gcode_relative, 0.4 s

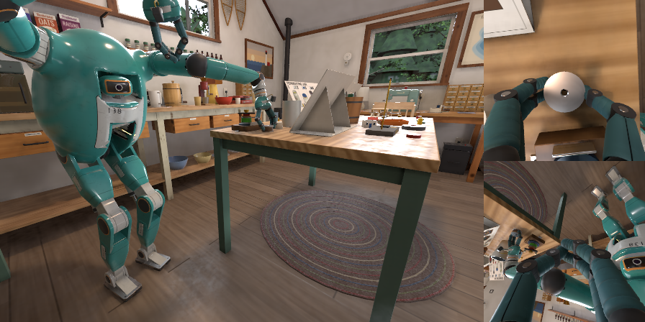R 481 -46 1063, -20 50 -84, -82 -56 -13, 0, tips 0 -3 145, 12 3 146, -12 3 146. L 619 396 805, 29 -12 -95, -42 -91 -2, 45, tips 0 32 145, 12 -30 146, -12 -31 146. Base. Camera 945 -552 936, -43 86 -29, 90 44 -2

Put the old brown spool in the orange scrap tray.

T2 G91 G1 X-0.3 Y-0.2 Z34.0 A0.0 B0.0 C0.0 S30.6
T2 M100 (thumb) 0.0 -1.3 -0.6
T2 M100 (index) 0.0 1.0 -0.3
T2 M100 (middle) 0.0 1.2 -0.3
